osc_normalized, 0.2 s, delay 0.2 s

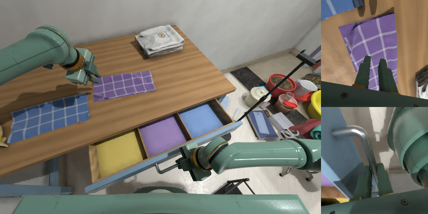R 261 -77 730, 5 37 -93, -90 -38 -20, 12. L 560 261 891, 37 -7 -93, 91 -17 38, 16. Base. Head 0 57. Camera 172 0 1275, 54 0 -84, 0 -100 0

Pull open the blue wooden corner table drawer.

[-0.081, -0.039, 0.005, -0.016, 0.071, 0.001, 1.00, 0.000, 0.000, 0.000, 0.000, 0.000, 0.000, 0.71, 0.000, 0.000, 0.000, 0.000, 0.000]
